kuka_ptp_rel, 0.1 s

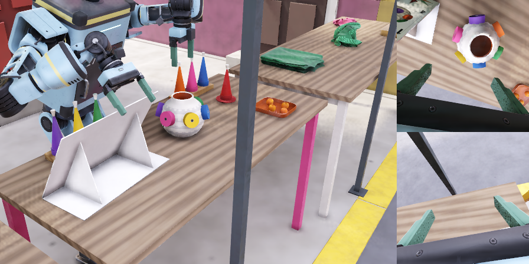R joints 76 64 -37 119 51 -89 -130, 546 -382 317, 69 -12 -71, -17 -98 0, 110. L joints 117 8 -75 81 -85 108 -106, 484 -1 338, 0 0 -100, 0 100 0, 110. Torso joints 462. Base. Camera 1205 -1279 797, -40 79 -46, 89 46 0

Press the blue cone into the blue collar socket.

R: PTP_REL {A1 0.33, A2 -0.87, A3 -0.37, A4 -0.23, A5 0.19, A6 -0.51, A7 -0.11}
L: PTP_REL {A1 -0.59, A2 1.03, A3 0.40, A4 0.73, A5 0.24, A6 -0.44, A7 0.28}
L: GRIP(84.0)
SET_base({forward -0.4, left 0.5, turn_left -0.01})
